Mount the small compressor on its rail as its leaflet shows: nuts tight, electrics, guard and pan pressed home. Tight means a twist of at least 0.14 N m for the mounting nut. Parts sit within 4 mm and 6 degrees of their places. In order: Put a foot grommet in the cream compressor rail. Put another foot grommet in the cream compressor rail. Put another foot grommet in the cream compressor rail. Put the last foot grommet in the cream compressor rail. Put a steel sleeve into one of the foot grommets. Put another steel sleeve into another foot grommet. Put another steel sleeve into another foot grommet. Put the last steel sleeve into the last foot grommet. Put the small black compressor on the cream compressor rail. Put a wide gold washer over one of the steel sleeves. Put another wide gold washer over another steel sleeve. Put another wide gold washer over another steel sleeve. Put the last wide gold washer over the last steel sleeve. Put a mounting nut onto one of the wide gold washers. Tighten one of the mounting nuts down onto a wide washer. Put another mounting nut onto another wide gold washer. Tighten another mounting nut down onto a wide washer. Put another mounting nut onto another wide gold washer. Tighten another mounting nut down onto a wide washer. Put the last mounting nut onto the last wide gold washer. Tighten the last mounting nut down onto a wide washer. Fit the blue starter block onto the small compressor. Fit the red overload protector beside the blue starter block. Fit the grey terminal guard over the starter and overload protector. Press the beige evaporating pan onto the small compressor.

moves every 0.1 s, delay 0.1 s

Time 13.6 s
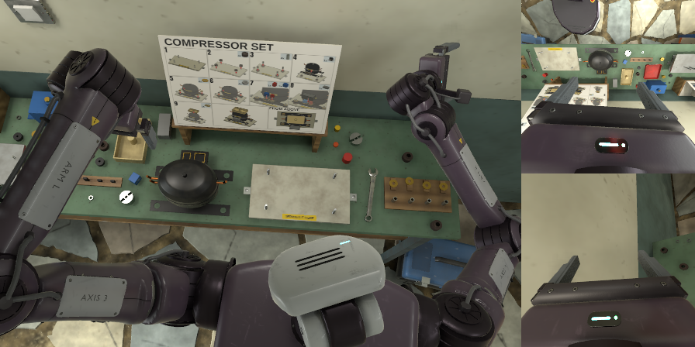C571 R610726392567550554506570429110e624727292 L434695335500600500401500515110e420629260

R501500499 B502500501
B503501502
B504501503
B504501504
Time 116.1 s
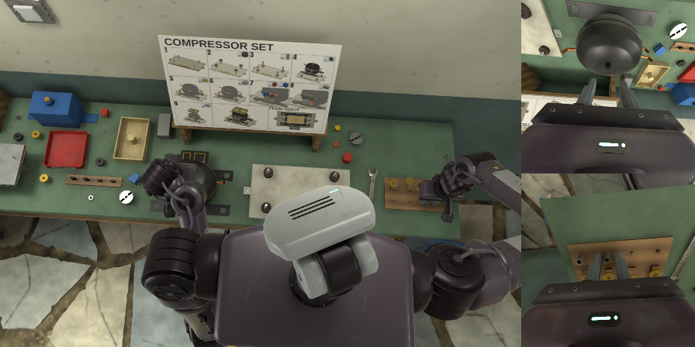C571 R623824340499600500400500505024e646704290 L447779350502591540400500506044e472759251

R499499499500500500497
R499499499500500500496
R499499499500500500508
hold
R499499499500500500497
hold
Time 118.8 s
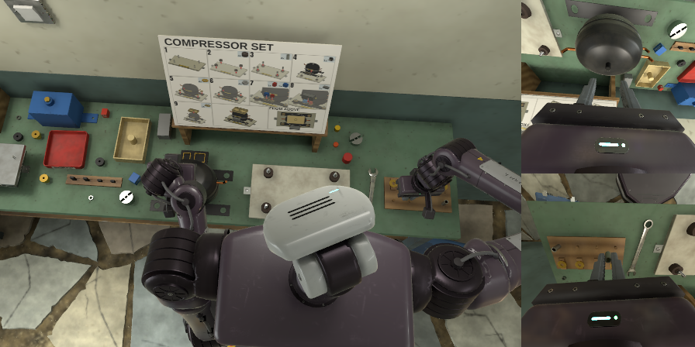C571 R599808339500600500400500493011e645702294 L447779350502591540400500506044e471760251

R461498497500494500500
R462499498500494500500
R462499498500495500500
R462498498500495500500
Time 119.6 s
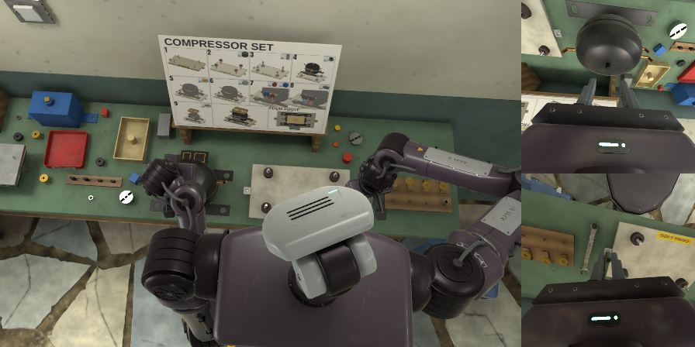C571 R565807338500600500403500475011e630710316 L447779350502591540400500506044e471760251

R461499497500494500500
R462498497500495500500
R463498497500495500500e470505522
R463499497500494500500e466497525
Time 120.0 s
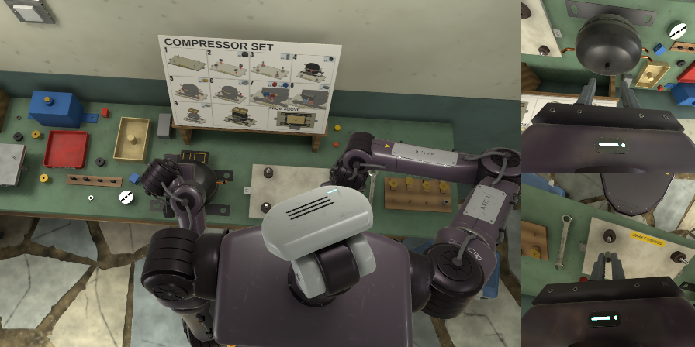C571 R548807337500600500406500467011e617714326 L446779350502591540400500506044e471760251

R463499498500494500500e465495523
R462498498500494500500e465500518
R462497497500494501500e463498517
R463498497500495501500e462493517
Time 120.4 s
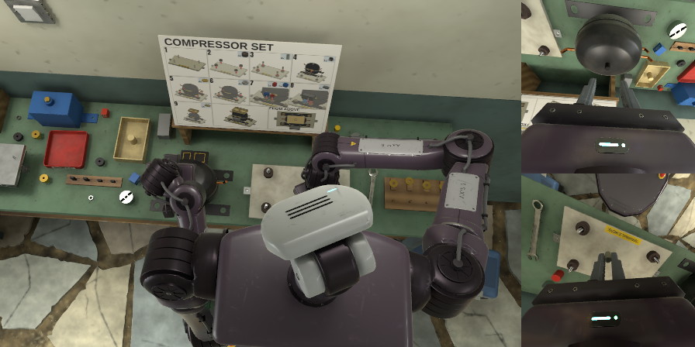C571 R531806336500600499409499458011e600713335 L446779350502591540400500506044e472759251

R463498498501495500500e461496513
R462497497500494500500
R463497497500494500500
R463499498500495500500e460493506
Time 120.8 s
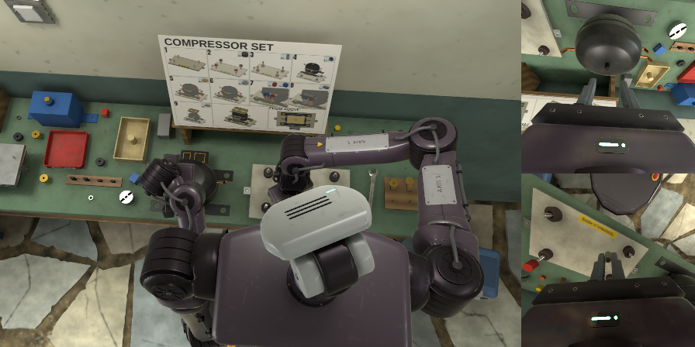C571 R516806336500600499412500452011e587712339 L446779350502591540400500506044e471760251

R465500498500496501500e461490505
R476506499e474498500
R488513499501499500500
R497509499
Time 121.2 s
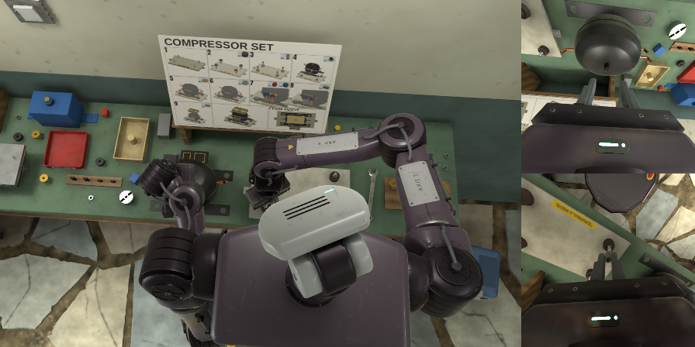C571 R503809335500600500415500447011e570711340 L446779350502591540400500506044e472759251

hold
hold
hold
hold
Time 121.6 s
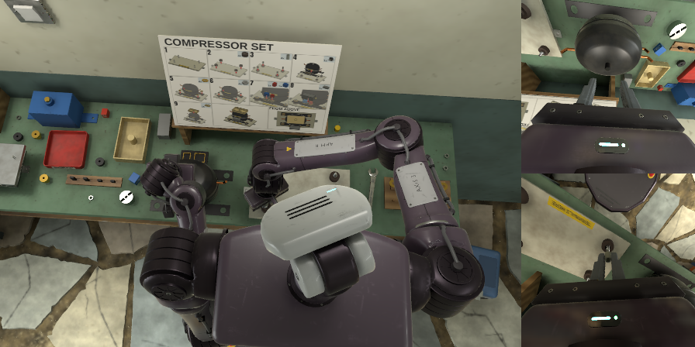C571 R503809335500600500415500447011e570712340 L446779350502591540400500506044e472759251

R500500499
R501501499
R502502499
R502503499
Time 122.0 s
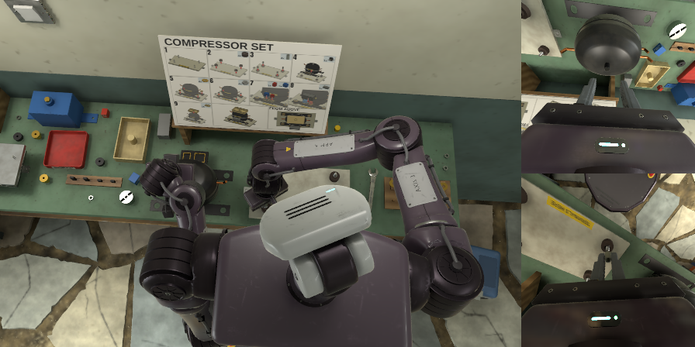C571 R503810335500600500415500447011e570712340 L446779350502591540400500506044e472759251

R502503499
R501503499
R501503499
hold
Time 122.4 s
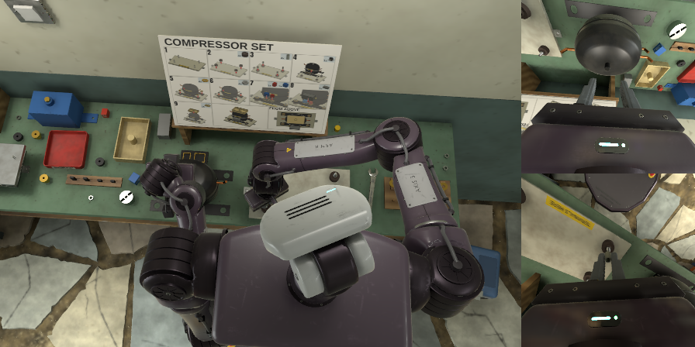C571 R503811335500600500415500447011e570713339 L446779350502591540400500506044e472759251

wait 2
R501500499
hold
R501500498
R501501498
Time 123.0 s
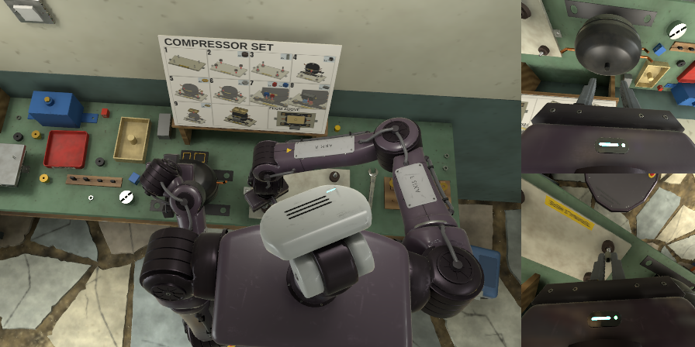C571 R503812335500600500415500447011e570713339 L446779350502591540400500506044e472759251

R501502499
R501502499
R501502499
hold
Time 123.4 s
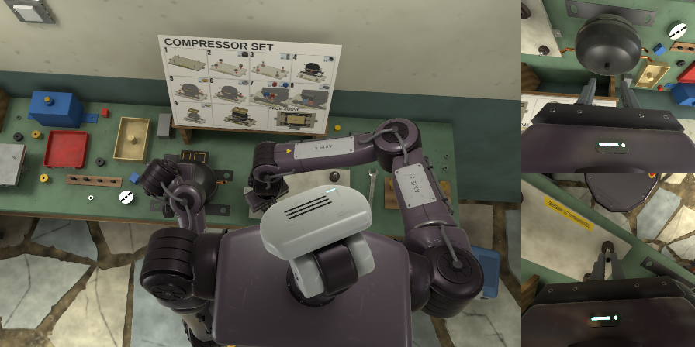C571 R503813335500600500415500447011e570714339 L446779350502591540400500506044e472759251

R501500499
R501500499
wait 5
R502500499
hold
hold
R503501499
R503502499
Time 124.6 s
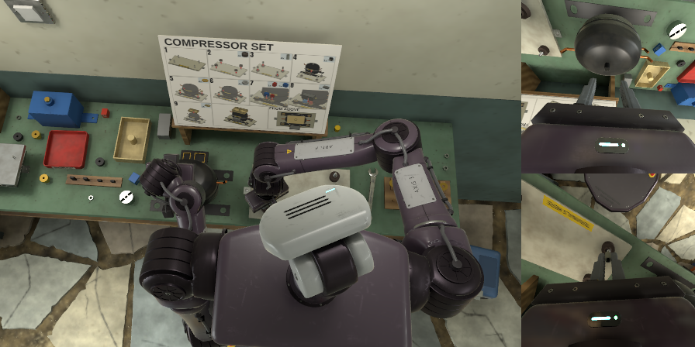C571 R503814335500600500415500447011e571714339 L446779350502591540400500506044e472759251

R503505499
R503506499
R503505499
R503504499
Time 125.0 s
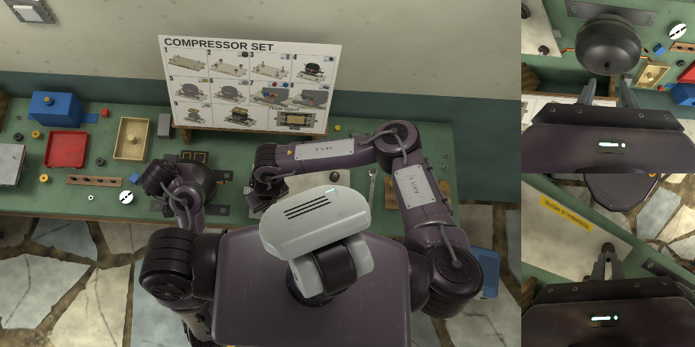C571 R503816335499600500415500447011e571715339 L446779350502591540400500506044e472759251

R503503498
hold
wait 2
R502501499
R502502499
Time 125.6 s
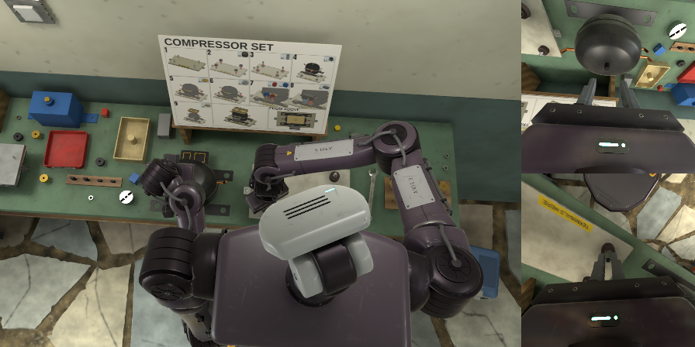C571 R503816335499600500415500447011e570715338 L446779350502591540400500506044e472759251

R502504499
R502505499
R502504499
R502502498
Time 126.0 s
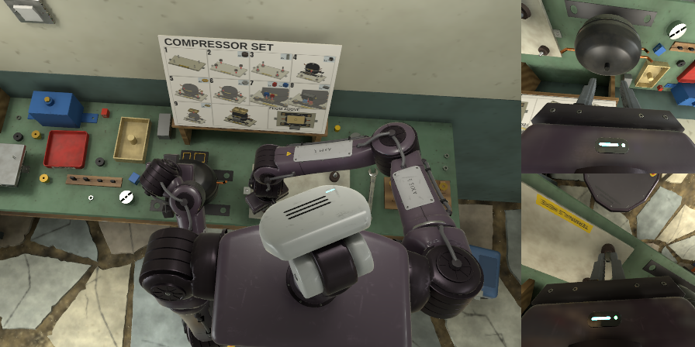C571 R503818335500600500415500447011e570717338 L446779350502591540400500506044e472759251

R502501498
hold
hold
hold
R502500498499500500513
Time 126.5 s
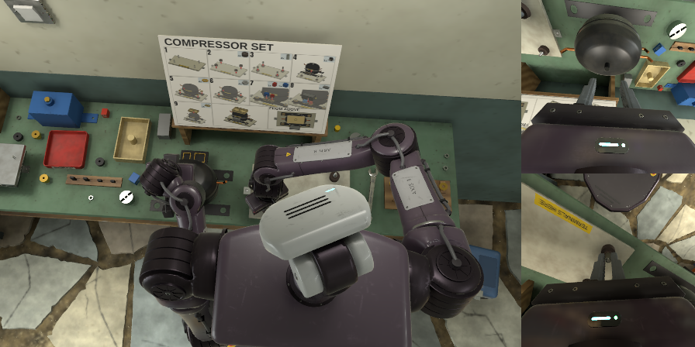C571 R503819335500600500415500447011e570717338 L446779350502591540400500506044e472759251

hold
hold
hold
hold
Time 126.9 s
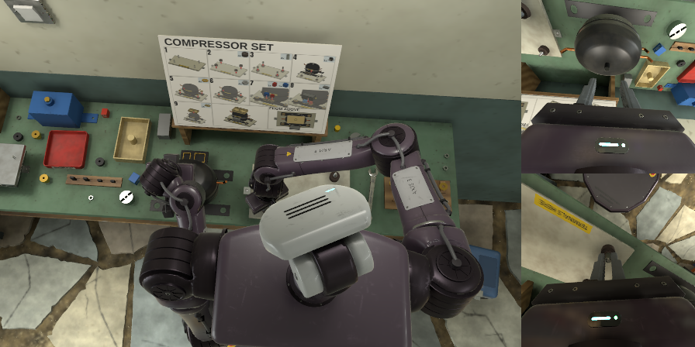C571 R503819335500600500415500447023e570717338 L446779350502591540400500506044e472759251

R501499499
hold
hold
hold
R501493499
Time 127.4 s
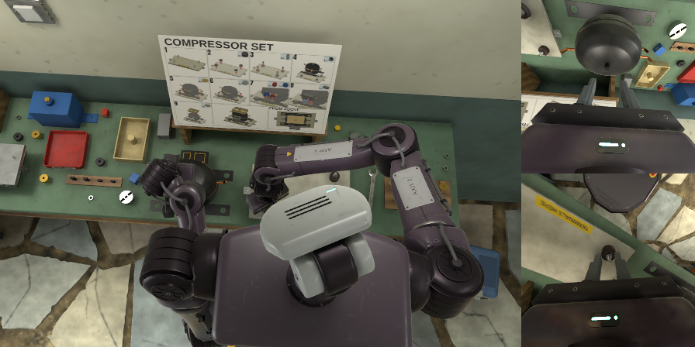C571 R503819335500600499415500447024e570717338 L446779350502591540400500506044e472759251

R504486499
R513484500501501500500
R523486500500503500500
R532492500500504500500e529492503
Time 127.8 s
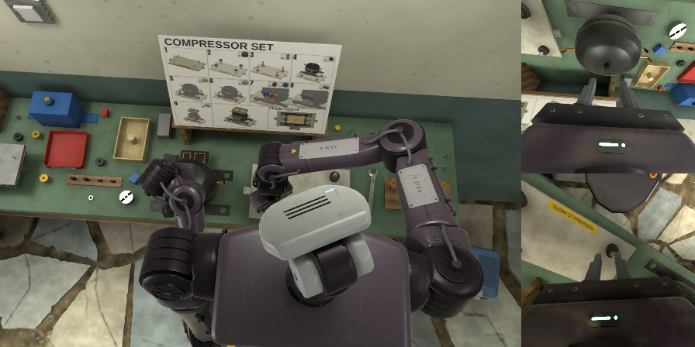C571 R507813335500600500414500448024e573715339 L446779350502591540400500506044e472759251

R537498501500505500500e533492501
R539500500500505500500
R540500500500505500500
R539500500500505500500
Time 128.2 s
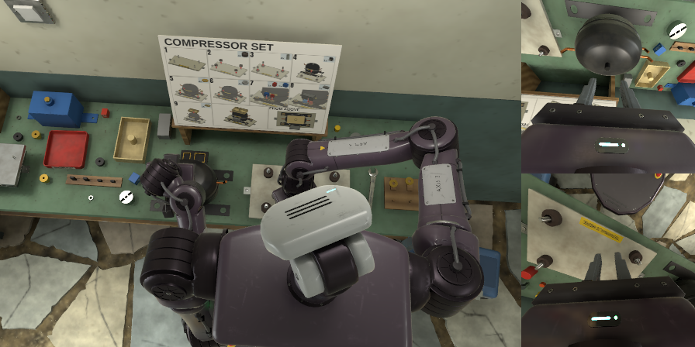C571 R526812336500600500410500456024e593711338 L446779350502591540400500506044e471760251

R538500500500505500500
R538499500500505500500e533492490
R538499501500505500500e532490489
R538499500500505500500e533491486
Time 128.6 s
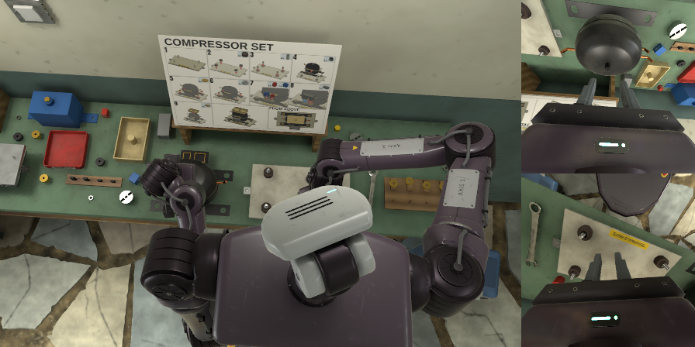C571 R543812337500600500407500463024e608708334 L446779350502591541400500506044e471760251

R539499499500505500500
R539499499500505500500
R538500500500505500500
R538500501500505499500
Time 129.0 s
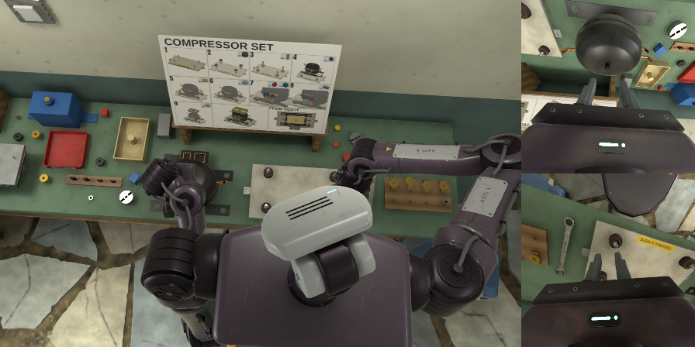C571 R558812337499600500405499470024e620705327 L446779350502591540400500506044e471760251

R538500500500505500500e524490479
R538500500500505500500 Le500499500
R538499501500505500500
R538499500500505500500
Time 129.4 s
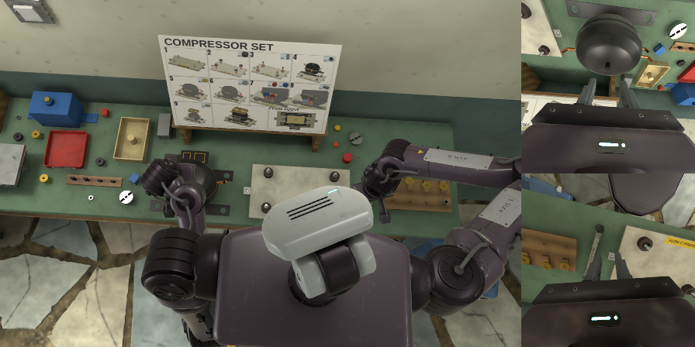C571 R577812337499600500402499478024e634700314 L446779350502591540400500506044e471760251

R538499500500505500500
R538500501500505499500
R538500501500505499500
R537500501500505500500
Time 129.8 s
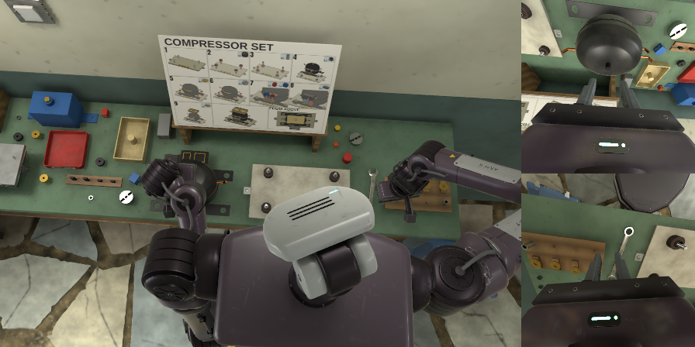C571 R595812338500600500401500486024e642698302 L447779350502591540400500506044e472760251

R537500501500505500500
R537499499500505500500e508493482
R537499499500505500500
R537499501500505500500
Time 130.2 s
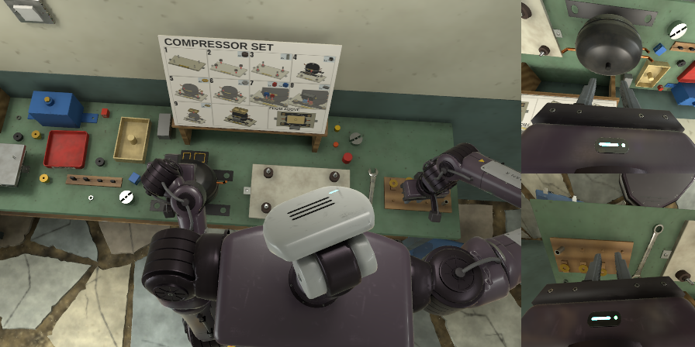C571 R612812338499600500400499494024e647695292 L447779350502591541400500506044e471760251

R537499501500506499500
R537500501500505499500
R537501501500505500500
R533504500501505500500
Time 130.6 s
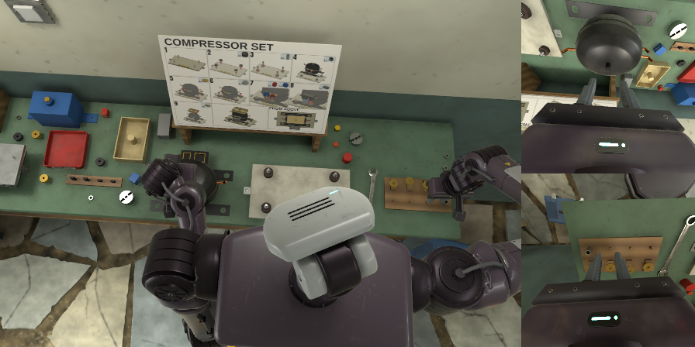C571 R629813339499600499400499502024e648694286 L447779350502591540400500506044e471760251

R526508499501503499500
R515512499500502499500
R504512500
R499507500
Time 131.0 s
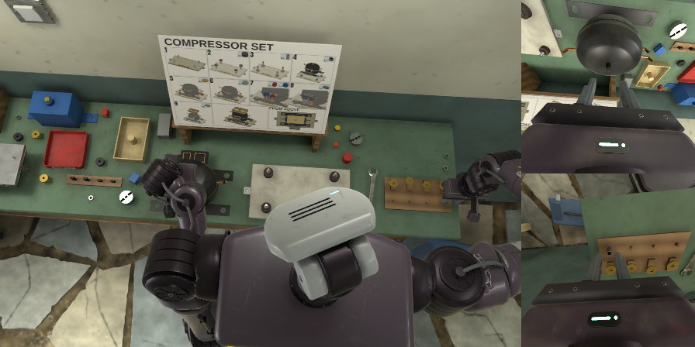C571 R637818339500600500400500505024e648696287 L447779350502591541400500506044e471760251

hold
R499499498
hold
hold
